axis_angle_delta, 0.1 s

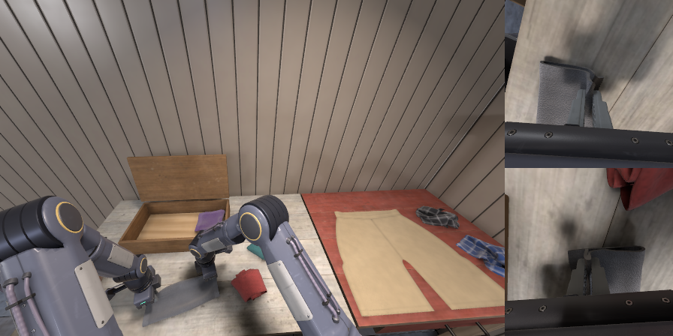R 407 141 33, 0 0 -100, -94 -34 0, 7. L 343 345 34, 1 0 -100, 94 33 1, 9. Base. Camera 62 -4 796, 83 -6 -56, -8 -100 0

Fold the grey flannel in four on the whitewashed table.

right position: -0.2 -0.1 1.4; rotation: -0.78 0.61 0.14 0.1; gripper: 0.7
left position: -0.3 -0.1 1.3; rotation: 0.89 0.01 -0.46 0.1; gripper: 0.5
base: 0.0 0.0 0.0
